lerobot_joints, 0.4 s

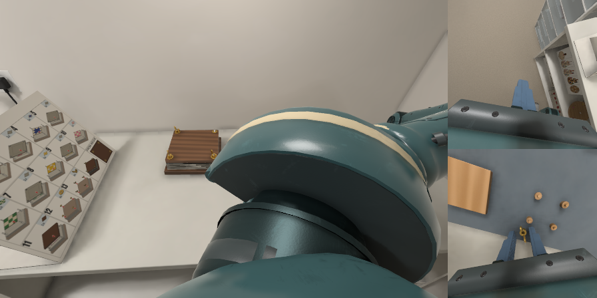R joints 76 141 -127 70 121 -53 -144, -174 -684 27, 0 0 -100, 86 -52 0, 28. L joints 95 67 -88 128 -103 83 62, 428 251 203, 37 -1 -93, -1 -100 0, 0. Torso joints 364. Base. Head -64 40. Camera 66 -77 522, 33 -69 -64, -90 -43 0
{"right_j1.pos": 75.7, "right_j2.pos": 141.3, "right_j3.pos": -126.6, "right_j4.pos": 70.3, "right_j5.pos": 121.4, "right_j6.pos": -53.4, "right_j7.pos": -144.2, "right_grip.pos": 25, "left_j1.pos": 95.0, "left_j2.pos": 66.7, "left_j3.pos": -87.9, "left_j4.pos": 128.0, "left_j5.pos": -103.5, "left_j6.pos": 83.2, "left_j7.pos": 61.7, "left_grip.pos": 0, "t1.pos": 364.4, "forward.pos": 0.0, "left.pos": 0.0, "turn_left.pos": 0.0, "pan.pos": -64.3, "tilt.pos": 40.0}

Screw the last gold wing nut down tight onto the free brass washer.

{"right_j1.pos": 76.2, "right_j2.pos": 141.0, "right_j3.pos": -127.0, "right_j4.pos": 69.9, "right_j5.pos": 121.2, "right_j6.pos": -53.2, "right_j7.pos": -144.1, "right_grip.pos": 25, "left_j1.pos": 95.0, "left_j2.pos": 66.7, "left_j3.pos": -87.9, "left_j4.pos": 128.0, "left_j5.pos": -103.5, "left_j6.pos": 83.2, "left_j7.pos": 61.7, "left_grip.pos": 0, "t1.pos": 364.4, "forward.pos": 0.1, "left.pos": 0.0, "turn_left.pos": 0.0, "pan.pos": -64.2, "tilt.pos": 40.0}
